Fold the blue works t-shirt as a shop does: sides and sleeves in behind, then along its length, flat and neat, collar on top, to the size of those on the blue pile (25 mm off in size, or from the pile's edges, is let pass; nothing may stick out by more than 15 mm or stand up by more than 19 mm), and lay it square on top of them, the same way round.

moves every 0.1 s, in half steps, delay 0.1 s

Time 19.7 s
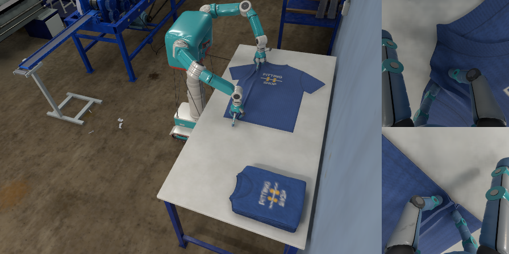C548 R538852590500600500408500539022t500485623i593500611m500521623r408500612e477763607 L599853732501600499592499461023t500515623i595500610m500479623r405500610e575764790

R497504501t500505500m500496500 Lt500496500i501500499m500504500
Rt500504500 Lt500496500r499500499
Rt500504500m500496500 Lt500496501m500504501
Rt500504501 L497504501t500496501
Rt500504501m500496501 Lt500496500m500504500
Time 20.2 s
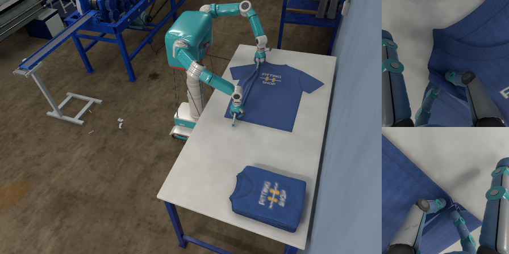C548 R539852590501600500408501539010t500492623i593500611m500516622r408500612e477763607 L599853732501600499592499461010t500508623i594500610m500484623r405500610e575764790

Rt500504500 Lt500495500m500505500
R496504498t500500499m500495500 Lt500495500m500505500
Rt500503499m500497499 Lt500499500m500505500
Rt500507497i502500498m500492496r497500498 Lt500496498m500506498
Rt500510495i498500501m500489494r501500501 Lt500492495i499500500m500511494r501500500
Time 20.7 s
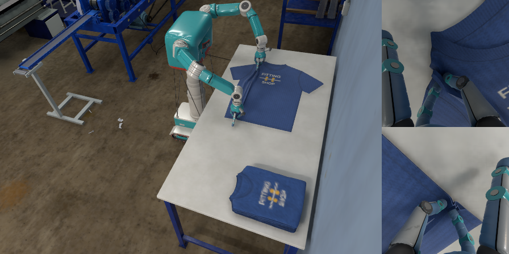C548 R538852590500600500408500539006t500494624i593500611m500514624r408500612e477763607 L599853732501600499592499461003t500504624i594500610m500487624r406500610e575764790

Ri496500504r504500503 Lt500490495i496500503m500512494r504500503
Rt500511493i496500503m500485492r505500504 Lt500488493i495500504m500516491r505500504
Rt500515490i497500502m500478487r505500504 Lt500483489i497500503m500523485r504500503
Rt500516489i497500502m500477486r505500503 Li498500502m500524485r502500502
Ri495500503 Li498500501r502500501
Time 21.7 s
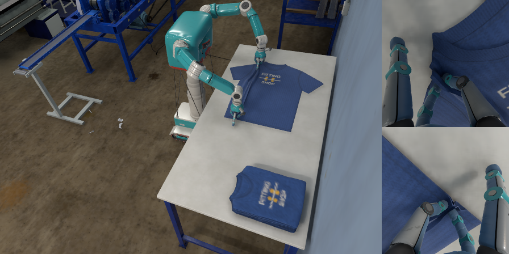C548 R538851590500600500408500539002t500497623i581500619m500513622r418500619e477762607 L599852732500600500592500461001t500503623i583500619m500488623r416500618e575763791

R498472499i496500502r505500502 L499472502r504500502
R500474500r503500501 L499474502
R500472500r502500501 L499472502r502500501
R498472499 L499472502r502500501
R498472499 L499474502r502500501
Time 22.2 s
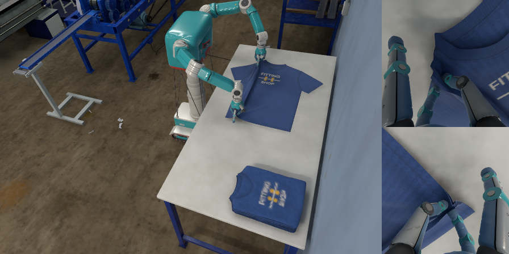C548 R539844590500600500408500539002t500497623i576500622m500513622r424500621e475759607 L599845733500600500592500461001t500503623i584500618m500488623r422500621e574758793

R500474500r501500500 L499474502
R501474498 L500472500
R499474497 L500472500r502500500
R498472499 L499474502502500501500
R498472499 L499474502r501500500
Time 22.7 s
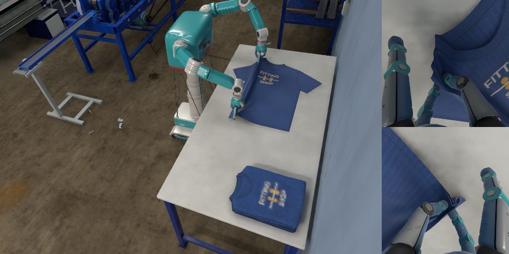C548 R539837589500600500408500539002t500497623i576500622m500513622r425500622e474756607 L600838733500600500592500461001t500503623i584500618m500488623r424500622e574755794

R500474500 L499472502
R500478500 L499476502
R497486501
hold
L499498502
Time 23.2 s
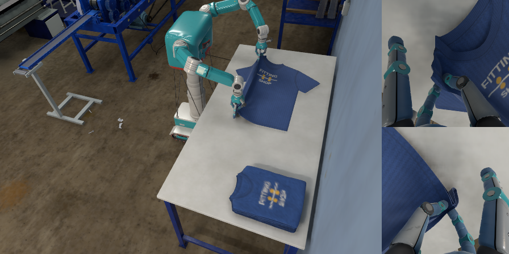C548 R539832589500600500408500539002t500497623i576500622m500513622r425500622e473754608 L600833733500600500592500461001t500503623i584500618m500488623r424500621e573752794

hold
hold
hold
hold
hold
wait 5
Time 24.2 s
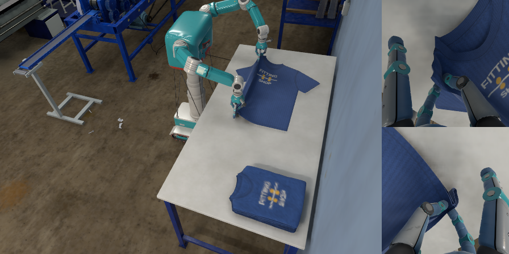C548 R539832589500600500408500539002t500497623i576500622m500513622r425500622e473754608 L600833733500600501592500461001t500503623i584500618m500488623r424500621e573752794

R503482499 L500482500
R505468498 L505468498
R505464498 L507462499
R506464496 L505462498
R506464496 L506464496
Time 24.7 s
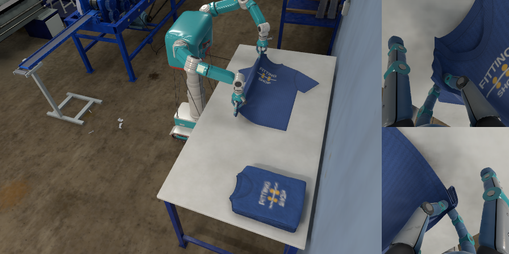C548 R540826589500600500408500539002t500497623i576500622m500513622r425500622e473752608 L601827732500600500592500461001t500503623i584500618m500488623r424500621e573750795

R507464499 L506464496
R507466499 L505464498
R508464497 L507462499
R506464496e510484508 L507464499
R505464498 L505464498
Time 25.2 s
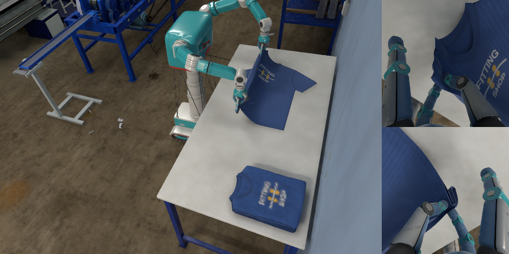C548 R543817588500600500408500539002t500497623i576500622m500513622r425500622e474750609 L603818731500600500592500461001t500503623i584500618m500488623r424500621e572747794

R505464498 L505464498
R505464498 L505464498
R505464498 L505464498
R507464499 L505464498
R508464497 L505464498
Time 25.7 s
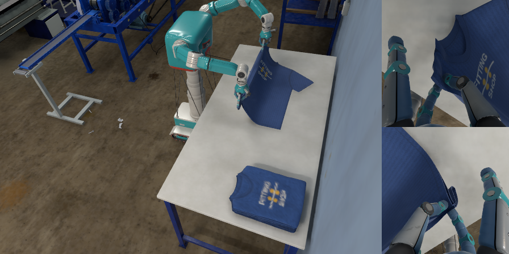C548 R545808587500600500408500539002t500497623i576500622m500513622r425500622e476747611 L605809731500600500592500461001t500503623i584500618m500488623r424500621e570744793

R506464496 L507464499
R505464498 L507464499
R507464499 L505464498
R507464499 L505464498498500499500
R505464498 L505464498
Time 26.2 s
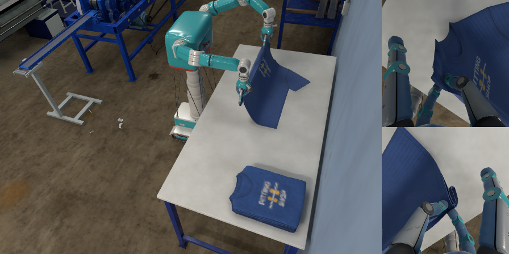C548 R547799586500600500408500539002t500497623i576500622m500513622r425500622e479745613 L607800730500600500592500461001t500503623i584500618m500488623r424500621e569741791

R505464498 L505462498
R505466498 L505466498
R503478499 L503478499
hold
hold
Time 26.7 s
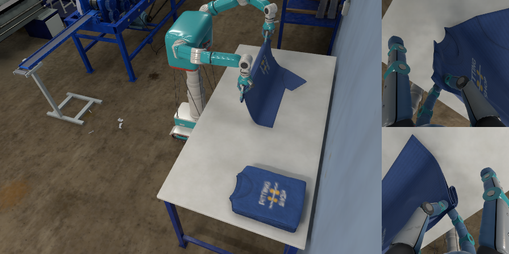C548 R549792585500600500408500539002t500497623i576500622m500513622r425500622e482743615 L609793729500600500592500461001t500503623i584500618m500489623r424500621e568740789

hold
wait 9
R498496499
hold
hold
hold
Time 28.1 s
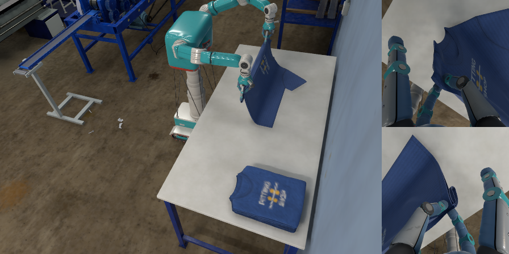C548 R549792585500600500408500539002t500497623i576500622m500513622r425500622e482743615 L609793729500600500592500461001t500503623i584500618m500488623r424500621e568740789

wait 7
R492504503 L494504504
R485512505 L487514505
R483516506 L484516507
R483516506 L485516505e501496509
R484516507 L487516505
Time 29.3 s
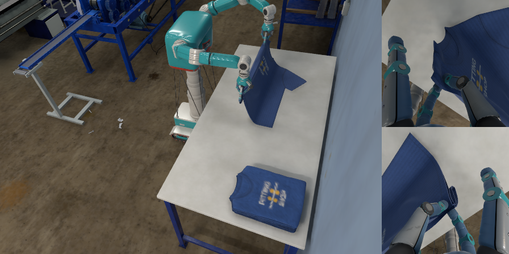C548 R547795586500600500408500539002t500497623i576500622m500513622r425500622e479743614 L607796730500600500592500461001t500503623i584500618m500489623r424500621e568740791

R484514507 L484514507
R482514508 L484514508
R479512509 L481514510
R477512508 L478512511
R477512508502500501500 L477512510
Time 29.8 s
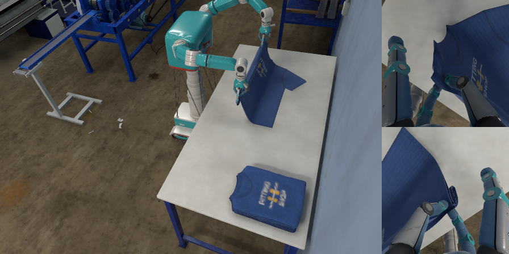C548 R543799588500600500408500539002t500497623i576500622m500513622r425500622e473743611 L604800731500600500592500461001t500503623i584500618m500489623r424500621e569739795

R479512509 L477512508
R478512511 L479512509502500501500
R477512510 L478512511
R479512509 L478512511
R479512509 L478512511
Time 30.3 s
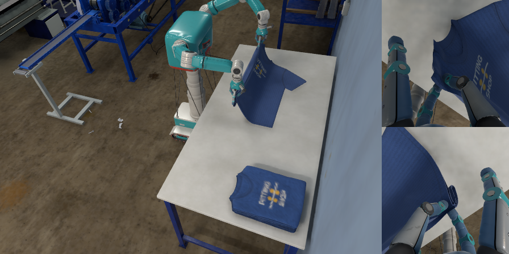C548 R537804590500600500408499539002t500497623i576500622m500513622r425500622e467744609 L597805734500600500592500461001t500503623i584500618m500489623r424500621e569738799

R478512511 L479512509
R477514510499500497500e476494496 L479514509499500497500
R477516510e474496496 L478518511
R477516510500500496500 L478518512497500497500
R477518508498500495500 L477518510498500495500
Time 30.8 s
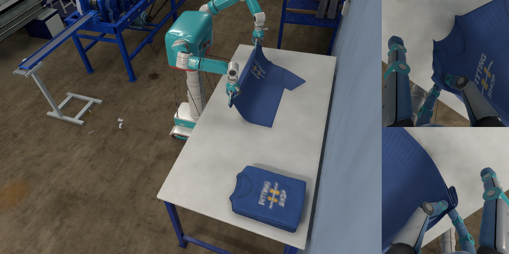C548 R531809593501600500408501539002t500497623i576500622m500513622r425500622e460743608 L592810736501600500592499461001t500503623i584500618m500489623r424500621e569737802

R477520510 L477518510498500495500
R477518510497500497500 L477516510498500495500
R477516510498500495500 L478516512
R477516510 L477516510499500497500
R477516510500500496500 L477516510498500495500
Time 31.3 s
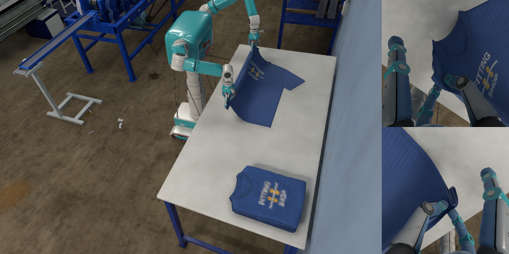C548 R526815595505600497408506539002t500497623i576500622m500513622r425500622e453745606 L586816739505600498592494461001t500503623i584500618m500489623r424500621e569736806

R477516510498500495500 L478518511
R477516510498500495500 L478518511498500495500
R477518510 L477518510
R477518510500500496500 L477516510499500497500
R477516510498500495500 L478518511500500496500
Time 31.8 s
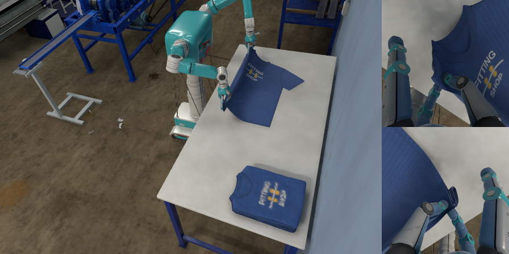C548 R520821597509600496408509539002t500497623i576500622m500513622r425500622e446747606 L581822741509599496592490461001t500503623i584500618m500489623r424500621e569736807

R477516510498500495500 L476518512498502495500e496494498
R477518510498500495500 L477516510498502495500
R477518510498500495500 L478518511496500494500m500524485
R479518509497500492500 L479518509497500492500
R479518509496500490500 L478518511497500490500
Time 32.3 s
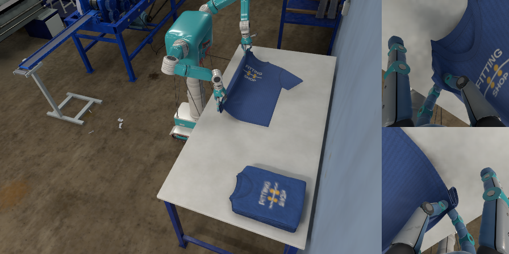C548 R514827600514599494409515538002t500497623i576500622m500513622r425500622e438749606 L575828743514599494591485461001t500503623i584500618m500489623r424500621e568735807

R478520511496500490500 L477520508496500490500
R477520510496500490500 L478520511496500490500
R479520509496500490500 L478520511495500491500
R479518509497500490500 L479520509496500490500
R477518508497500490500 L479520509496500490500
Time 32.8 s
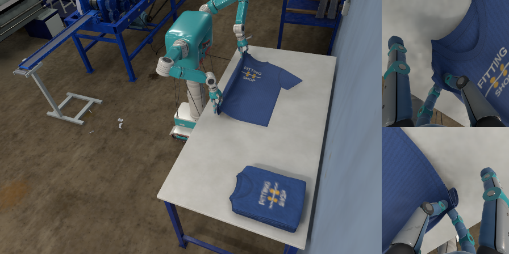C548 R509833602523597490411525538002t500497623i576500622m500513622r425500622e430751607 L569834746523597490589475462001t500503624i584500618m500489623r424500621e569736806

R477520508496500490500 L478520511496500490500
R478520511495500491500m500479487 L480520511496500490500e505514487
R478520511495500491500 L481520510497500490500
R477520508496500490500 L479520509497500490500
R480518507496500490500 L479518509496500490500
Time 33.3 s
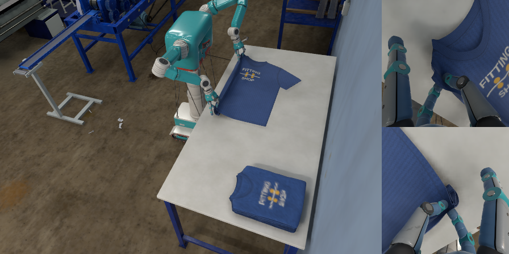C548 R503840604531594486413534536002t500497623i576500622m500512622r425500622e424753608 L564841748532594487586465463001t500503624i584500618m500489623r424500621e570740802

R482516508496500490500 L481516510496500490500
R482516508496500490500 L484516508496500490500
R480516507497500490500 L482516508495500491500
R482516508497500490500 L482516508495500491500e506528481
R481516510496500490500 L482516508496500490500
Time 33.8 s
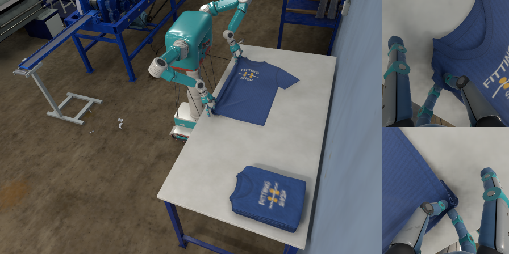C548 R499845606540590483417544535002t500496623i576500622m500512622r425500622e419753610 L560846750540590483583456465001t500503624i584500618m500489623r424500621e573748799

R479514509 L482514508497500492500
R479510509498500495500 L481510510498500495500
R487504505499500497500 L487504505
hold
hold
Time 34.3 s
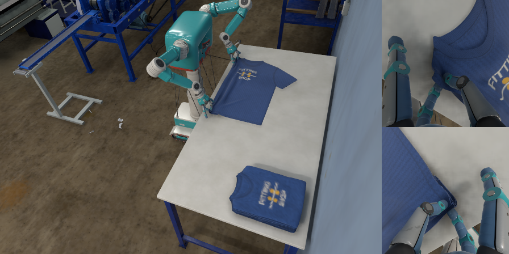C548 R494849608546587481420550534002t500496623i576500622m500512622r425500622e416754611 L555850752546587480580450466001t500503624i584500618m500489623r424500621e574755794

hold
R499496502
hold
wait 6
R497494501t500515490i501500500m500481488r499500500 L497494501t500484489m500521486r499500500
R497492501t500503495i508500496m500490494r492500496 L497492503t500496495i504500497m500511493r493500497
